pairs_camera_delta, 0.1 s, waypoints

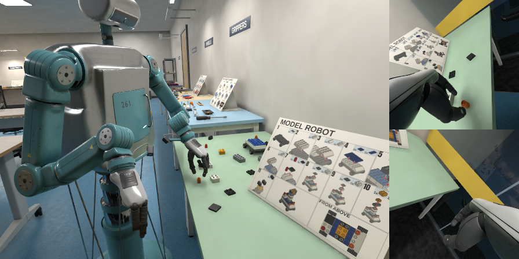R -130 230 525, 4 96 26, 44 22 -87, 15, tips 15 26 124, 15 68 125, 7 44 74. L 18 175 907, 5 96 26, -82 -11 57, 19, tips 15 -23 124, 15 -71 126, 6 -43 74. Base. Camera 458, -4 -96 -27

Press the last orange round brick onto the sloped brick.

R: position x=+0 y=+0 z=+0 rotation rx=-0.1 ry=+0.0 rz=+0.1 grip=-1 thumb thumb_x=+0 thumb_y=+0 thumb_z=+0 index index_x=+0 index_y=+0 index_z=+0 middle middle_x=+0 middle_y=+0 middle_z=+0 | L: position x=+0 y=+13 z=+3 grip=-8 thumb thumb_x=+0 thumb_y=-5 thumb_z=+0 index index_x=+0 index_y=+6 index_z=-1 middle middle_x=+0 middle_y=+0 middle_z=+0 | base forward=+0 left=+0 turn_left=+0.0
